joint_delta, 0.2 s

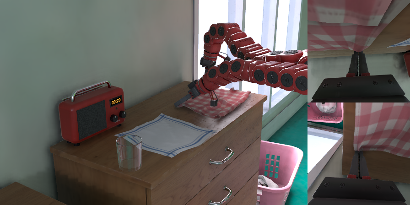R joints 24 27 27 8 14 -36 -32, 418 -696 874, 13 -11 -99, 62 78 -1, 2. L joints -47 29 -7 -1 -29 -13 37, 601 -480 875, 60 -51 -62, 65 76 0, 2. Torso joints 579. Camera 961 1155 1504, -15 -93 -35, -99 16 -3

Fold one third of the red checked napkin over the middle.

R540485484520548489530499 L496502503496503502500501
